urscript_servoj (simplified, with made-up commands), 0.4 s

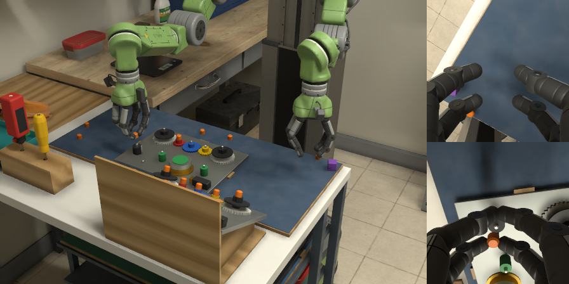R joints -11 33 13 61 128 136 -41, 613 -95 86, 0 -1 -100, -100 -1 0, 0, tips 18 -5 146, 18 6 146, -18 7 146, -18 -18 146. L joints 21 -36 70 78 130 132 -120, 408 331 88, 10 6 -99, 64 -77 2, 32, tips 18 24 147, 18 -24 147, -18 -24 146, -18 24 146. Torso joints 789. Base. Camera 1470 883 793, -67 -54 -50, -63 78 -1
right: servoj([-0.1929, 0.5763, 0.2311, 1.0622, 2.2389, 2.3818, -0.7140])
right: rq_move(255)
right: set_thumb([0.018, -0.005, 0.146])
right: set_index([0.018, 0.006, 0.146])
right: set_middle([-0.018, 0.007, 0.146])
right: set_ring([-0.018, -0.018, 0.146])
left: servoj([0.3737, -0.6297, 1.2205, 1.3569, 2.2771, 2.3050, -2.0988])
left: rq_move(191)
left: set_thumb([0.018, 0.024, 0.147])
left: set_index([0.018, -0.024, 0.147])
left: set_middle([-0.018, -0.024, 0.146])
left: set_ring([-0.018, 0.024, 0.146])
set_torso([0.789])
set_base([0.000, 0.000, 0.0000])

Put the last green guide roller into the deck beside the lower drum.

right: servoj([-0.3154, 0.5936, 0.2152, 1.0475, 2.2633, 2.3477, -0.6693])
right: set_thumb([0.018, 0.003, 0.141])
right: set_index([0.018, -0.006, 0.140])
right: set_middle([-0.018, -0.007, 0.139])
right: set_ring([-0.018, -0.003, 0.141])
left: servoj([0.5377, -0.7137, 1.1915, 1.4137, 2.3785, 2.1806, -2.3332])
left: set_thumb([0.018, 0.023, 0.147])
left: set_index([0.018, -0.023, 0.147])
left: set_middle([-0.018, -0.025, 0.146])
set_base([0.000, 0.000, 0.0002])
